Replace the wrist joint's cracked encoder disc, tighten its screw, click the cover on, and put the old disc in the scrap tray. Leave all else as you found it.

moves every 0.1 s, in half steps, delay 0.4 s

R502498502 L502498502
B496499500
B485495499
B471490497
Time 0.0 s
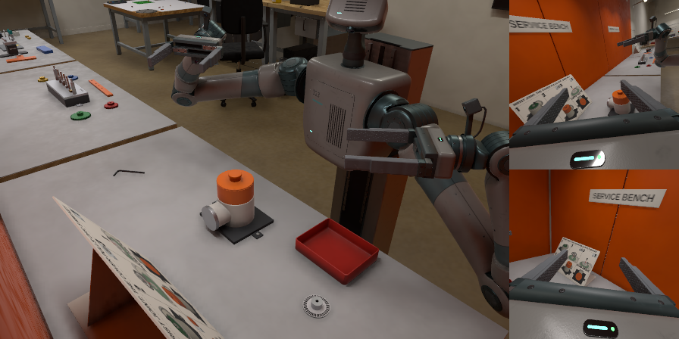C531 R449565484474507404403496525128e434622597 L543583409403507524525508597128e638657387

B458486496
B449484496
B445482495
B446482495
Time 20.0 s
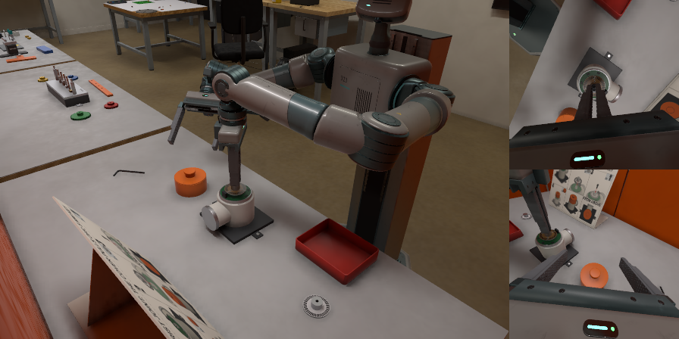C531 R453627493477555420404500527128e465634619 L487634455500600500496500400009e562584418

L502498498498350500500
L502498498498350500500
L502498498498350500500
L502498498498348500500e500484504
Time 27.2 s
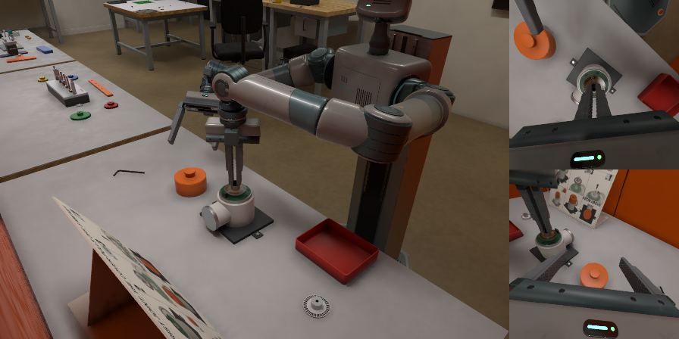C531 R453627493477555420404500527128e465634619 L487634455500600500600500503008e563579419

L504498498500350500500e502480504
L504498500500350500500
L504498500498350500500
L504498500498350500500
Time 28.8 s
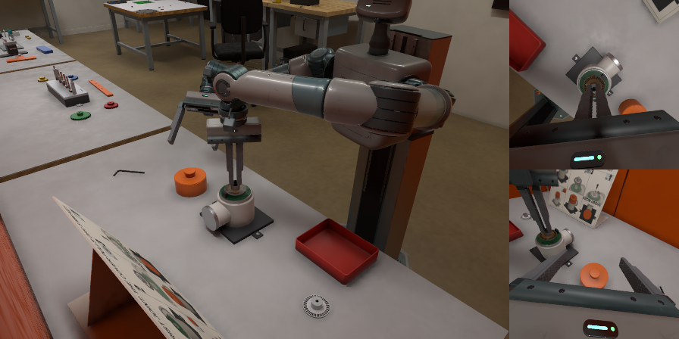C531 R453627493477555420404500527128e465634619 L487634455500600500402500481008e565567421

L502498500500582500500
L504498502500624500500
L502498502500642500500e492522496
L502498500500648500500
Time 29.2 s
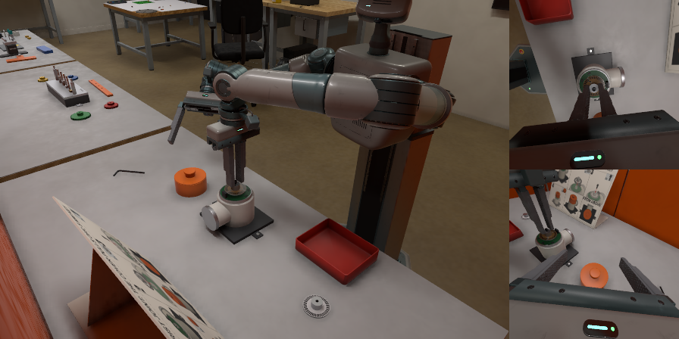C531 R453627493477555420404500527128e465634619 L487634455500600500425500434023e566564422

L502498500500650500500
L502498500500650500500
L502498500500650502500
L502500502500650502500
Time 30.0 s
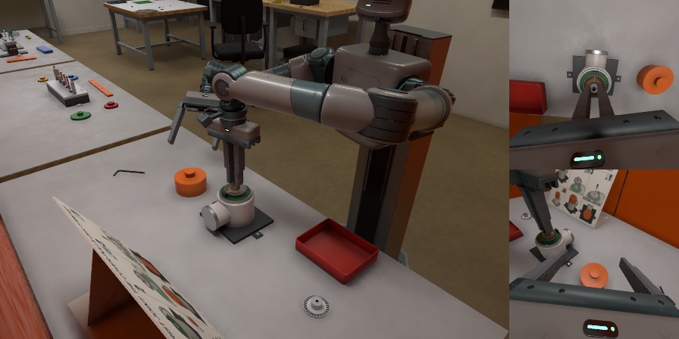C531 R453627493477555420404500527128e465634619 L487634455500600500426500567015e564570420

L502498502500650500500
L502498502500650500500
L502500500500652500500
L502498500500652500500
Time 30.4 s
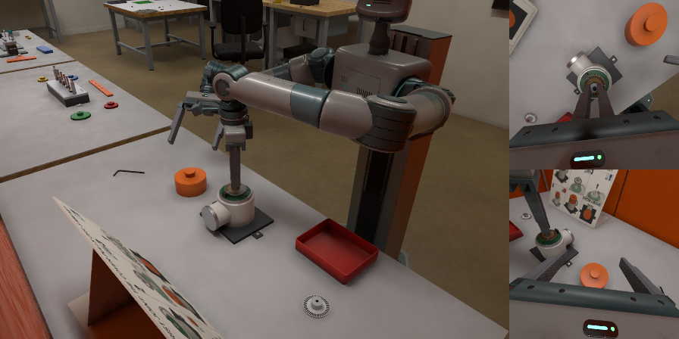C531 R453627493477555420404500527128e465634619 L487634454500600500499500600015e564574419

L502500500500650500500
L502498502500650500500e494512502
L502498502500650500500
L502498502500650500500
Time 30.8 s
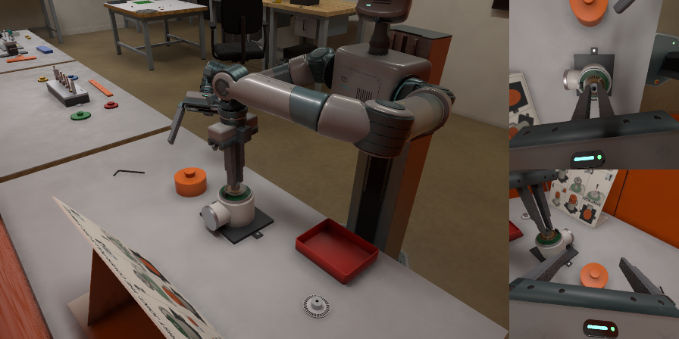C531 R453627493477555420404500527128e465634619 L487634455500600500573500568015e563577419

L502498500500650500500
L502498500500650500500
L504498500500650500500
L502498500500652500500
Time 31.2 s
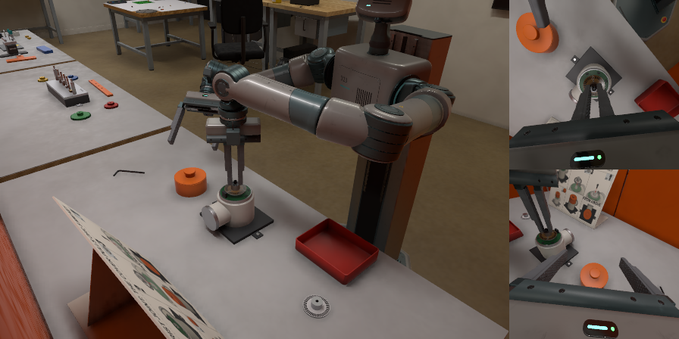C531 R453627493477555420404500527128e465634619 L487634455500600500600500492015e563579419

L502498500500652500500
L502500500500650500500e494510502
L502498500500642500500
L504498500500604500500
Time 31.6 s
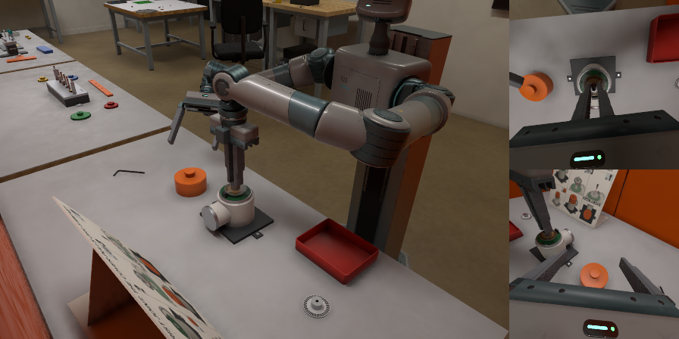C531 R453627493477555420404500527128e465634619 L487634455500600500562500421015e562582418

L504498502500560500500
hold
hold
hold
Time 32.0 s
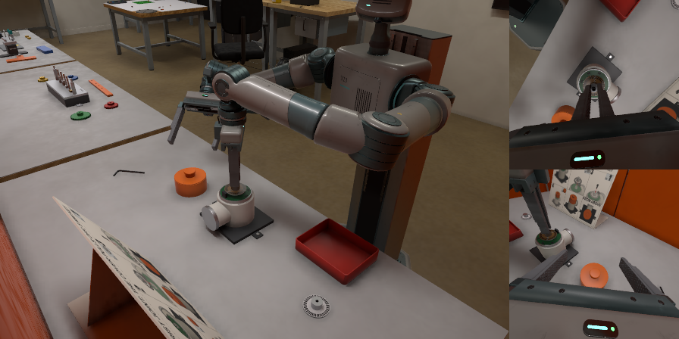C531 R453627493477555420404500527128e465634619 L487634455500600500495500400015e562583418

L502498500
hold
L502498500500492500484
L502498500500454500500
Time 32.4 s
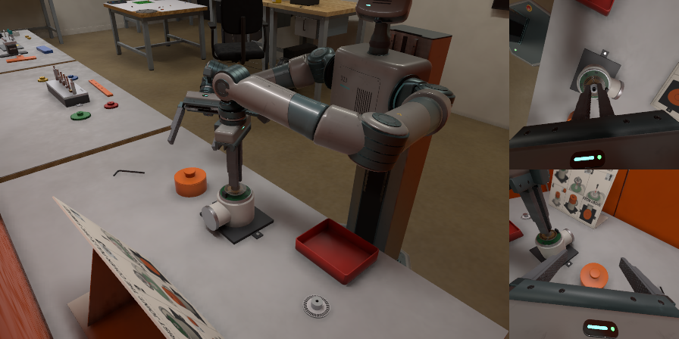C531 R453627493477555420404500527128e465634619 L487634455500600500469500405015e562584418

L500498500500410500500
L500498500500376500500
L500498498498360500500
L500498498498352500500
L500498498498350500500e502488502
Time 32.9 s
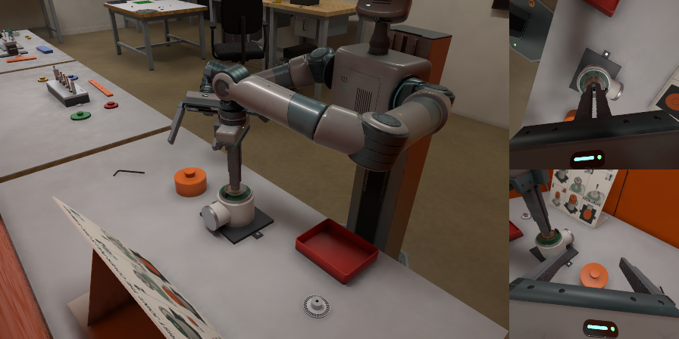C531 R453627493477555420404500527128e465634619 L487634455500600500481500402009e562584418

L500498498498348502500
L500498498498348502500
L502498498498348502500
L502498498500350500500e502484502
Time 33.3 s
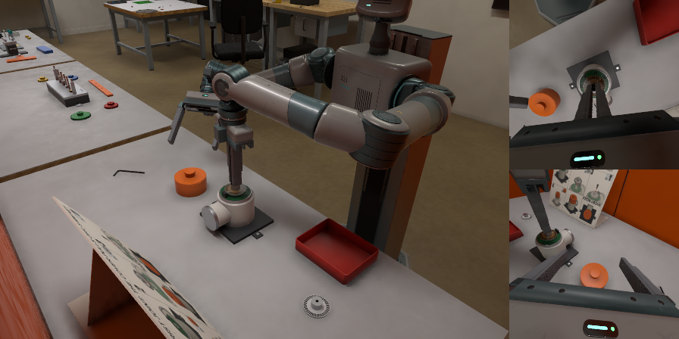C531 R453627493477555420404500527128e465634619 L487634455501600500553500415008e562583419

L502498498500350500500
L502498498500350500500
L502498498498348500500
L502498498498348500500
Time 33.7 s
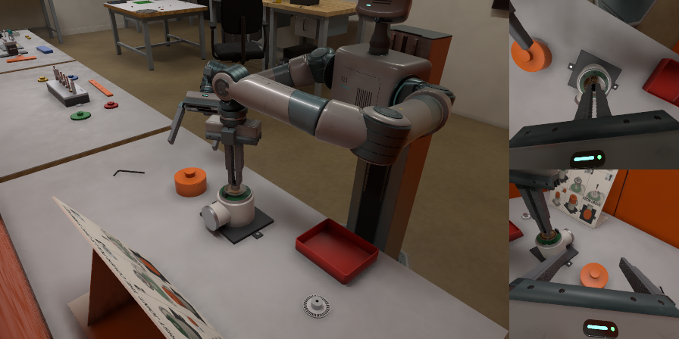C531 R453627493477555420404500527128e465634619 L487634455500600500598500482008e562581419

L502498498498348500500
L502498498498350500500e500480506
L502498498498350500500
L502498498498350500500
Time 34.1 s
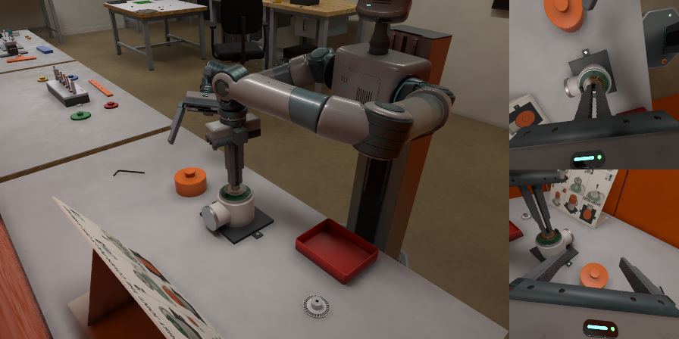C531 R453627493477555420404500527128e465634619 L487634455500600500580499560008e563578419

L502498498498348500500
L502498498498348500500
L502498500498350500500
L502498500498350500500
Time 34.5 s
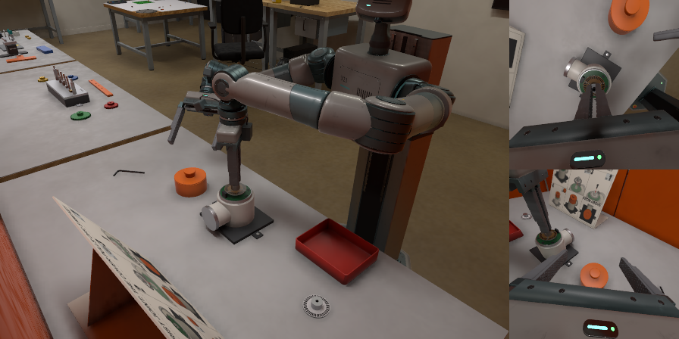C531 R453627493477555420404500527128e465634619 L487634455500600500520500598008e563575419

L502498500500350500500e500476508
L502498500500350500500
L502498500500350500500
L502498500498350500500
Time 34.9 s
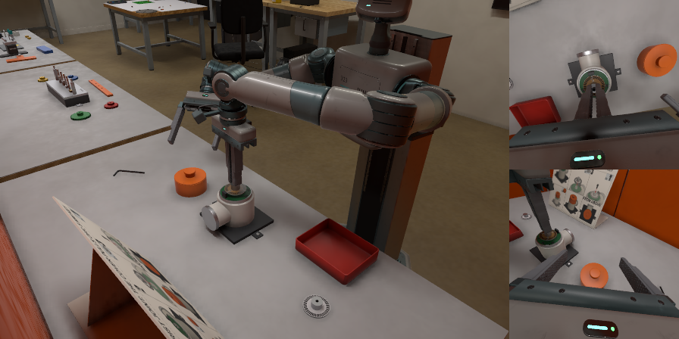C531 R453627493477555420404500527128e465634619 L487634455500600500433500574008e564572420

L502498500498350500500
L502498500500356500500
L502498500500394500500
L502498500500446500514
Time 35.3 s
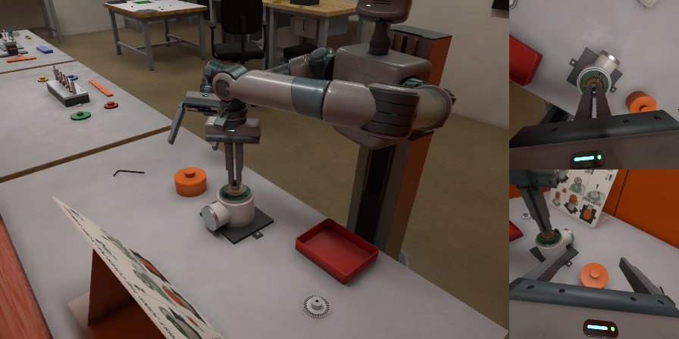C531 R453627493477555420404500527128e465634619 L487634455500600500400500501008e565568420

L502498500500520500507
L502498500500582500500
L502498500500624500500e492518498
L502498500500642500500
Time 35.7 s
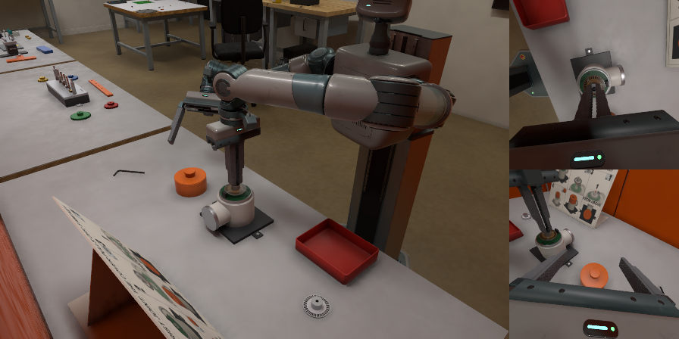C531 R453627493477555420404500527128e465634619 L487634455500600500423500436008e565565421

L502498500500648500500
L502498502500650500500
L502498500500650500500
L502498500500650502500
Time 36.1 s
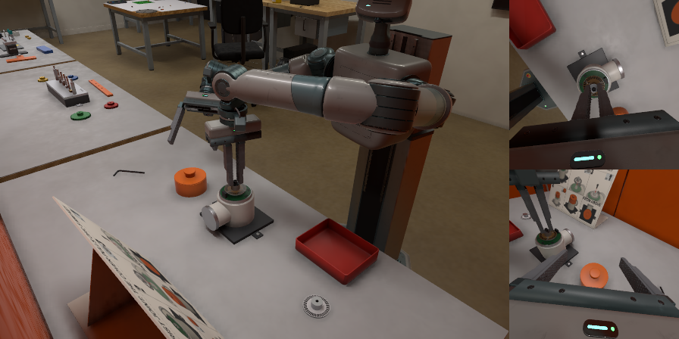C531 R453627492477555420404500527128e465634619 L487634454500600500404500472015e565566421

L504500500500650502500
L504498500500650502500
L502498502500650500500
L502498502500650500500e492518500
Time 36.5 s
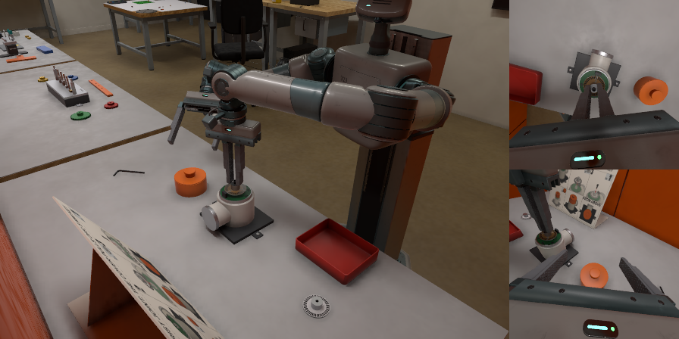C531 R453627493477555420404500527128e465634619 L486634455501600500414500551015e564569420

L502498500500650500500
L502498500500650500500
L502500500500650500500
L502498500500652500500
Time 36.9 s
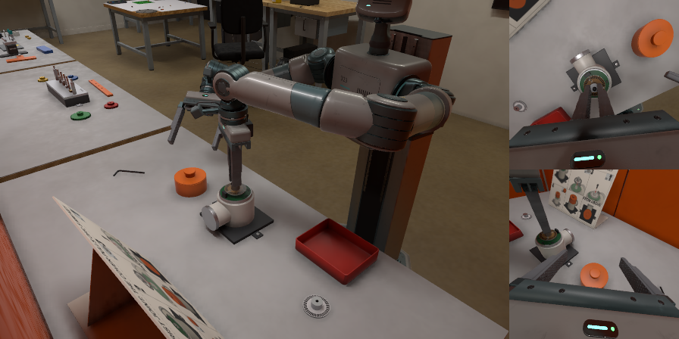C531 R453627493477555420404500527128e465634619 L487634455500600500479500598015e564574419

L502498502500652500500
L502498502500650500500
L504498502500650500500e492514502
L502498500500650500500
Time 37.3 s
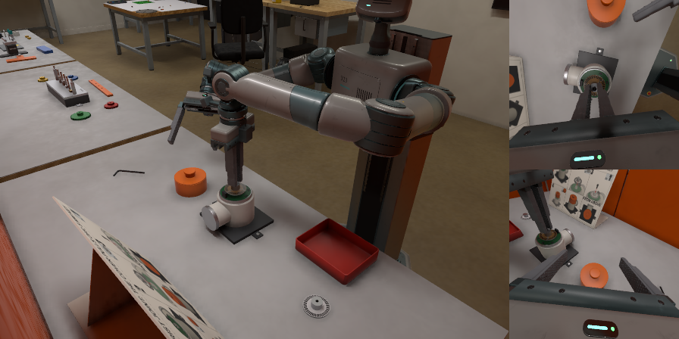C531 R453627493477555420404500527128e465634619 L487634455500600500558500582015e563576419

L502498500500650500500
L502500500500650500500
L502500500500650500500
L502498500500652500500
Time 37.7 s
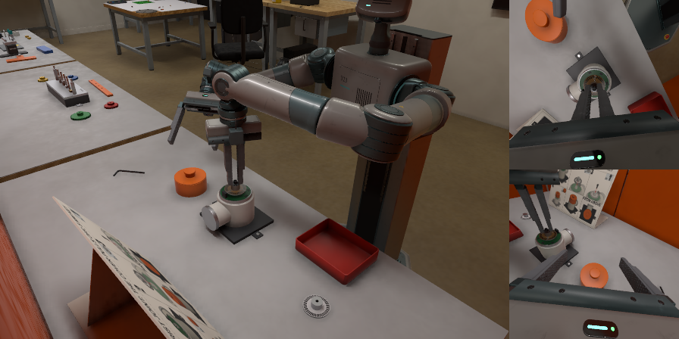C531 R453627493477555420404500527128e465634619 L487634455500600500599500513015e563579419

L502498500500652500500
L504498500500650500500e494508502
L504498502500650500500
L502498502500642500500
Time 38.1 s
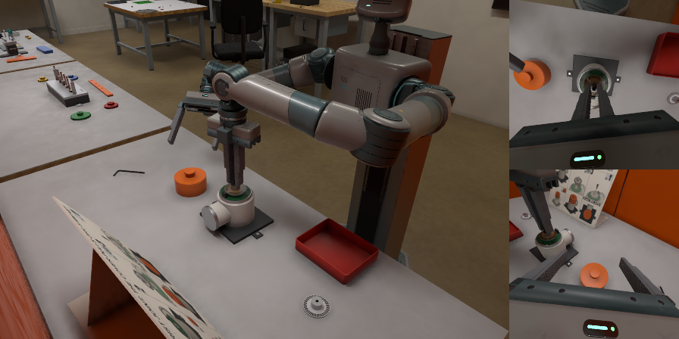C531 R453627493477555420404500527128e465634619 L487634455500600500576500436015e562581418

L502498500500604500500
L502498500500560500500
hold
hold
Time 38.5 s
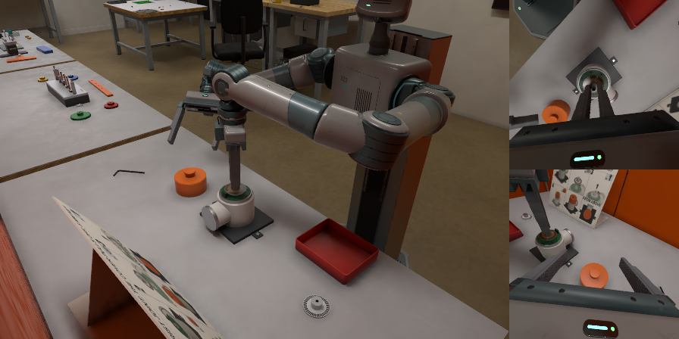C531 R453627493477555420404500527128e465634619 L487634455500600500504500400015e562583418

hold
hold
L502500502500454500484
L502500502500408500500
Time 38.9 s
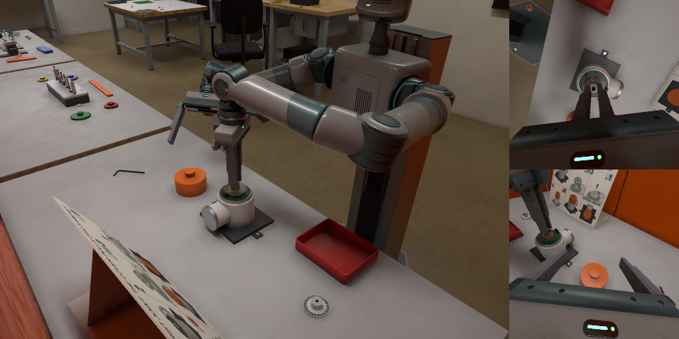C531 R453627493477555420404500527128e465634619 L487634455500600500469500405015e561584418

L502500500498372500500
L502500500498358500500
L502500500498352500500e502488502
L502500500500350500500
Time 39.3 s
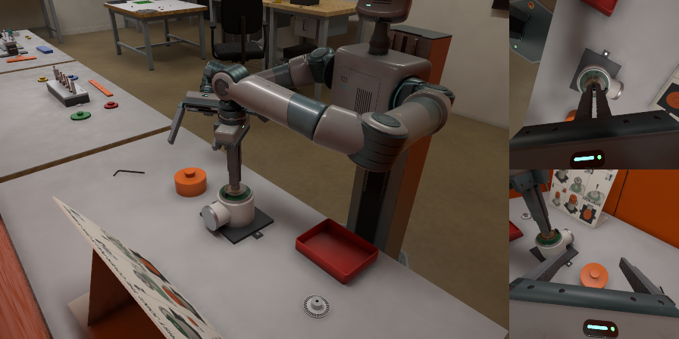C531 R453627493477555420404500527128e465634619 L487634455501600500473500404009e561584418

L502500500500350500500
L502500500500350500500
L502500500500350500500
L502500500500348500500
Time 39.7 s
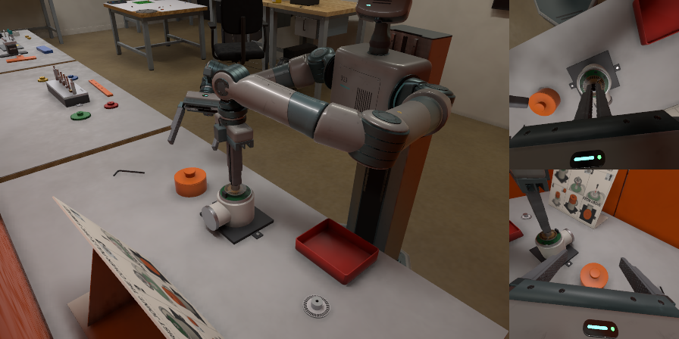C531 R453627493477555420404500527128e465634619 L487634455500600500553500415009e562583419

L502500500500348500500e498484504
L502500500498348500500
L502500500498350500500
L502500500500350500500
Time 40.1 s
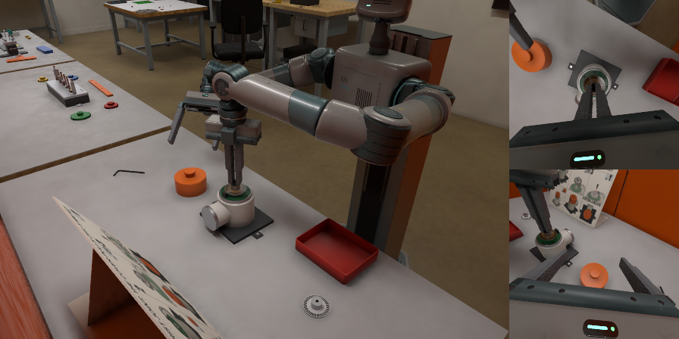C531 R453627493477555420404500527128e465634619 L487634455500600500598500482009e562581419

L502500500500350500500
L502498500500350500500
L502498500500350500500e500480506
L502498500500350500500
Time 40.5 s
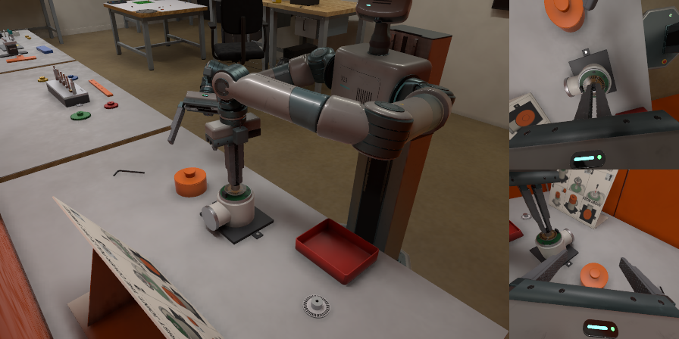C531 R453627493477555420404500527128e465634619 L487634455500600500580500560009e563578419

L502498500498348500500
L502498500498348500500
L502498500498350500500
L502498500500350500500
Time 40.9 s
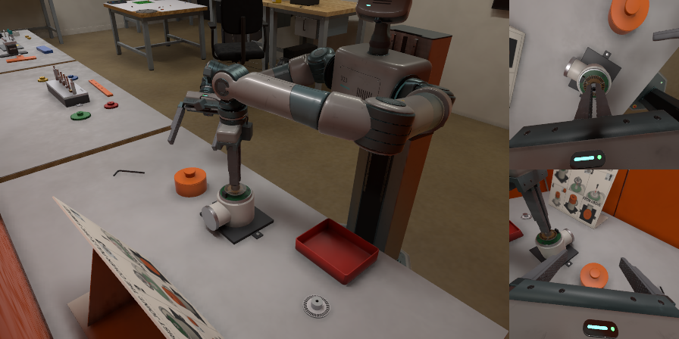C531 R453627493477555420404500527128e465634619 L487634455500600500510500600009e563575419

L502498500500350500500
L502498500500350500500e500476508
L502498500500350500500
L502498500500350500500
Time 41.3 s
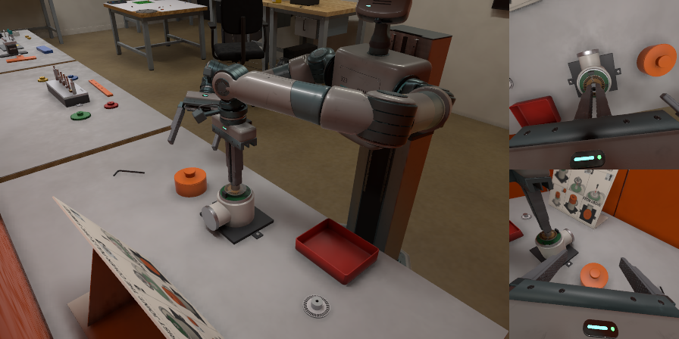C531 R453627493477555420404500527128e465634619 L487634455500600500433500574009e564572420

L502498500498348500500
L502498500500356500500
L502498500500394500500
L502498500500448500514
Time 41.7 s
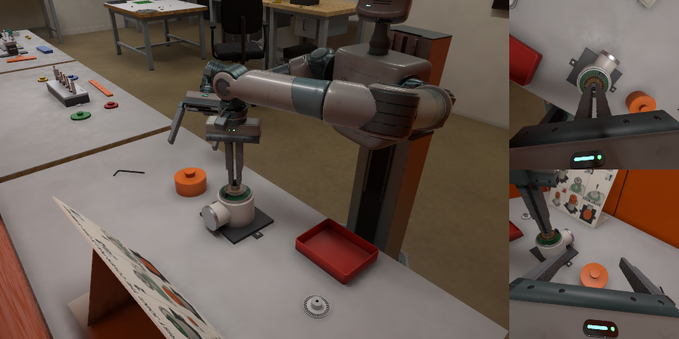C531 R453626493477555420404500527128e465634619 L487634455500600500400500501009e565568420

L502498500500520500507
L502498500500582500500
L502498502500622500500
L502498500500642500500
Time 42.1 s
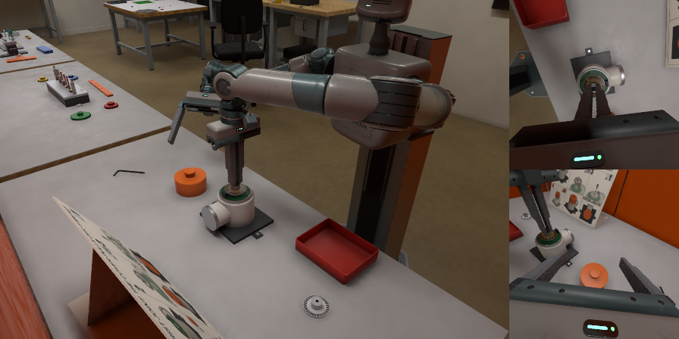C531 R453627493477555420404500527128e465634619 L487634455500600500423500436009e565565421

L502498502500648500500e492524496
L502500500500650500500
L504500500500650500500
L504500500500650500500
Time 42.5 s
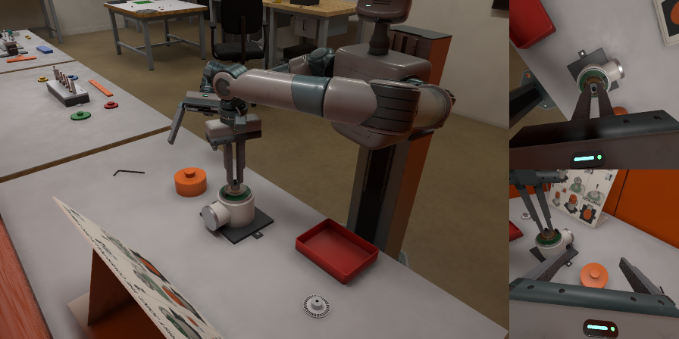C531 R453627493477555420404500527128e465634619 L487634455500600500404500471016e565566421

L504498500500650500500
L502498500500650502500
L502498502500650500500
L502498500500650500500e494518500
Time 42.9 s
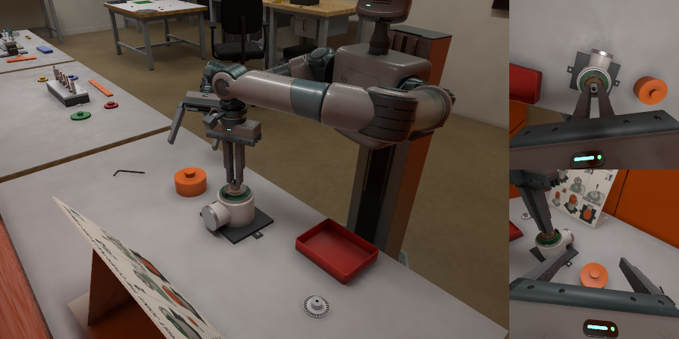C531 R453627493477555420404500527128e465634619 L487634455500600500414500551016e564570420

L502498502500650500500
L502498502500650500500
L502498502500652500500
L502498500500652500500
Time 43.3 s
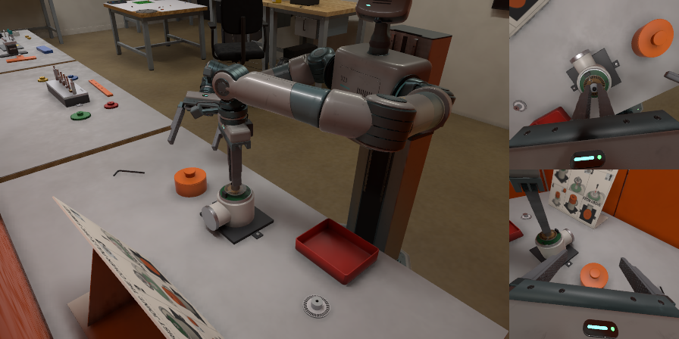C531 R453627493477555420404500527128e465634619 L487634455500600500479500598016e564574419

L502498500500650500500
L502500500500650500500e494516500
L502498500500650500500
L502498500500650500500
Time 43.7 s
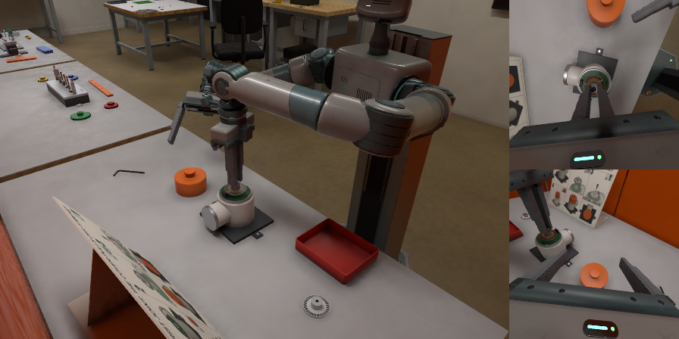C531 R453627493477555420404500527128e465634619 L487634455500600500558500582016e563576419

L502498500500650500500
L504500500500650500500
L504500500500650500500
L502498500500650500500
